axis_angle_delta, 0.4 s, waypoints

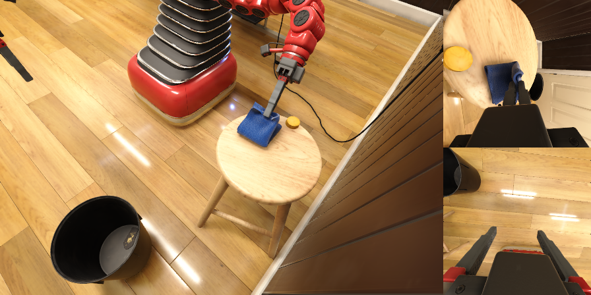R 639 99 555, 0 0 -100, 0 -100 0, 80. L 264 661 514, 73 17 -66, 66 6 74, 5. Camera 668 821 957, -44 -34 -83, -66 75 5

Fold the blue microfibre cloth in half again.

right position: 0.0 0.1 0.0; rotation: 0.71 -0.70 0.00 0.1
left position: -0.4 -0.1 -1.2; rotation: 0.06 -0.98 0.21 0.1; gripper: 0.0
